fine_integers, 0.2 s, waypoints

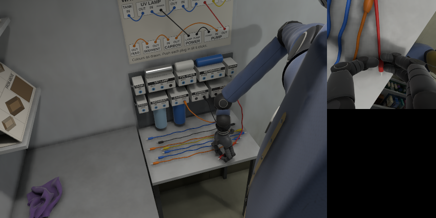R 373 -565 721, -4 3 -100, -87 49 5, 6, tips 0 -18 157, 15 6 160, -15 15 160. Base. Camera 152 473 1883, 38 -70 -61, -91 -41 -9
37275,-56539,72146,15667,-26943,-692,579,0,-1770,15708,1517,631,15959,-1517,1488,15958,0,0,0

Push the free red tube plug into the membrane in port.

37273,-56522,71880,15671,-26935,-729,0,0,-455,15046,1517,-469,15259,-1517,288,15358,-1,-4,-3
